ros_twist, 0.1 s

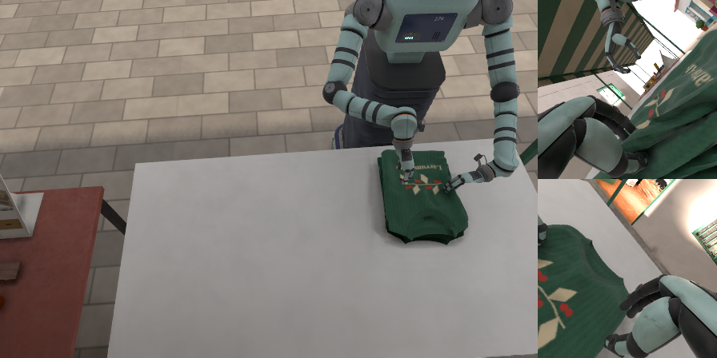R 587 -113 167, -1 0 -100, 99 15 -1, 34, tips 13 16 104, 18 63 105, 3 62 105. L 599 87 67, 22 -57 -79, -28 74 -61, 26, tips 13 -20 104, 18 -59 105, 4 -59 105. Base. Camera 1244 -539 1284, -50 -3 -87, -1 100 -4

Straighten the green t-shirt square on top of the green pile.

right_twist: {linear: {x: 0.000, y: 0.000, z: 0.000}, angular: {x: 0.00, y: 0.00, z: 0.00}}
right_gripper: {position: 0.034}
right_thumb: {thumb_x: 0.000, thumb_y: 0.000, thumb_z: 0.000}
right_index: {index_x: 0.000, index_y: 0.000, index_z: 0.000}
right_middle: {middle_x: 0.000, middle_y: 0.000, middle_z: 0.000}
left_twist: {linear: {x: 0.007, y: 0.008, z: 0.000}, angular: {x: 0.00, y: 0.00, z: 0.00}}
left_gripper: {position: 0.017}
left_thumb: {thumb_x: 0.000, thumb_y: 0.000, thumb_z: 0.000}
left_index: {index_x: 0.000, index_y: 0.000, index_z: 0.000}
left_middle: {middle_x: 0.000, middle_y: 0.000, middle_z: 0.000}
cmd_vel: {linear: {x: 0.000, y: 0.000}, angular: {z: 0.00}}
